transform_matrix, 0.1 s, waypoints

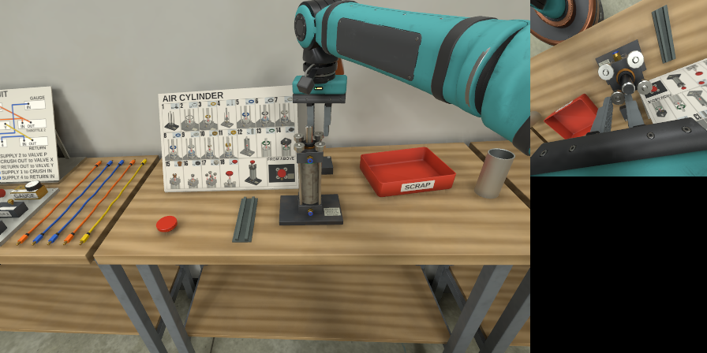R 601 108 227, 1 0 -100, 40 91 0, 22. Base. Camera -18 317 539, 83 -10 -56, -17 -98 -9
matrix: -0.914 0.405 0.008 0.601 0.405 0.914 0.001 0.108 -0.007 0.004 -1.000 0.227; gripper: 0.022
base: 0.000 0.000 0.000

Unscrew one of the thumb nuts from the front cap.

matrix: -0.989 0.145 0.006 0.601 0.145 0.989 0.002 0.108 -0.006 0.003 -1.000 0.226; gripper: 0.017
